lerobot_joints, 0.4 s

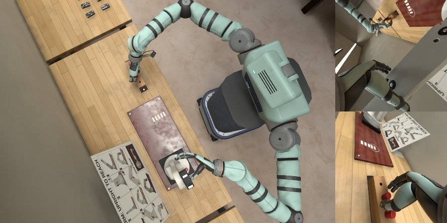R joints 71 74 -49 85 121 -69 -8, 617 -302 863, 0 0 -100, 66 75 0, 33, tips 13 16 105, 18 62 106, 3 62 105. L joints 64 90 -28 136 38 -44 -3, 561 201 1115, 99 15 0, -15 99 0, 81, tips 13 11 103, 18 -89 104, 3 -90 105. Torso joints 142. Base. Camera 591 94 2055, -5 -14 -99, -94 34 0
{"right_j1.pos": 70.5, "right_j2.pos": 74.4, "right_j3.pos": -48.8, "right_j4.pos": 84.6, "right_j5.pos": 121.2, "right_j6.pos": -68.9, "right_j7.pos": -8.5, "right_grip.pos": 41, "right_thumb_x.pos": 12.8, "right_thumb_y.pos": 16.3, "right_thumb_z.pos": 104.8, "right_index_x.pos": 17.8, "right_index_y.pos": 62.0, "right_index_z.pos": 105.6, "right_middle_x.pos": 3.1, "right_middle_y.pos": 62.2, "right_middle_z.pos": 105.1, "left_j1.pos": 63.8, "left_j2.pos": 89.6, "left_j3.pos": -28.3, "left_j4.pos": 135.7, "left_j5.pos": 38.5, "left_j6.pos": -43.8, "left_j7.pos": -3.1, "left_grip.pos": 100, "left_thumb_x.pos": 12.8, "left_thumb_y.pos": 11.1, "left_thumb_z.pos": 103.1, "left_index_x.pos": 17.8, "left_index_y.pos": -89.1, "left_index_z.pos": 104.1, "left_middle_x.pos": 3.3, "left_middle_y.pos": -89.6, "left_middle_z.pos": 105.4, "t1.pos": 141.8, "forward.pos": 0.0, "left.pos": 0.0, "turn_left.pos": 0.0}

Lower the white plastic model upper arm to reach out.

{"right_j1.pos": 69.9, "right_j2.pos": 74.0, "right_j3.pos": -48.8, "right_j4.pos": 84.2, "right_j5.pos": 120.8, "right_j6.pos": -68.4, "right_j7.pos": -9.2, "right_grip.pos": 41, "right_thumb_x.pos": 12.8, "right_thumb_y.pos": 16.3, "right_thumb_z.pos": 105.0, "right_index_x.pos": 17.9, "right_index_y.pos": 62.1, "right_index_z.pos": 105.7, "right_middle_x.pos": 3.2, "right_middle_y.pos": 62.1, "right_middle_z.pos": 105.1, "left_j1.pos": 64.3, "left_j2.pos": 89.0, "left_j3.pos": -28.8, "left_j4.pos": 134.7, "left_j5.pos": 38.6, "left_j6.pos": -43.3, "left_j7.pos": -4.1, "left_grip.pos": 100, "left_thumb_x.pos": 12.9, "left_thumb_y.pos": 11.4, "left_thumb_z.pos": 102.7, "left_index_x.pos": 17.7, "left_index_y.pos": -89.1, "left_index_z.pos": 104.0, "left_middle_x.pos": 3.3, "left_middle_y.pos": -89.3, "left_middle_z.pos": 105.4, "t1.pos": 141.8, "forward.pos": 0.0, "left.pos": 0.2, "turn_left.pos": 0.0}
